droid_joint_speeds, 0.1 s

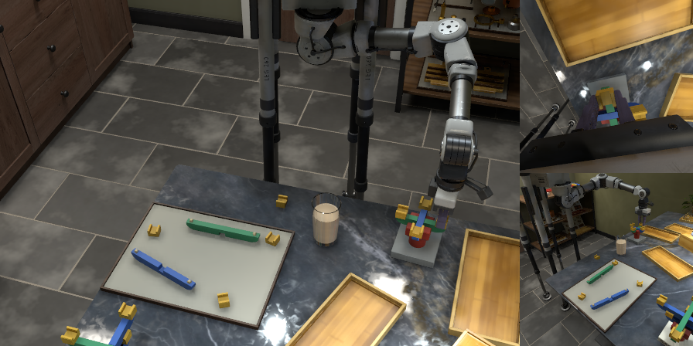R joints -76 103 102 89 77 78 -81, 714 300 131, 0 0 -100, 94 -34 0, 29. Torso joints 568. Base. Camera 1881 -45 1358, -73 -6 -68, -5 100 -4

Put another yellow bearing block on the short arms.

[0.00, 0.00, 0.00, 0.01, 0.01, 0.00, 0.03, 0.83, 0.000, 0.000, 0.000, 0.00]
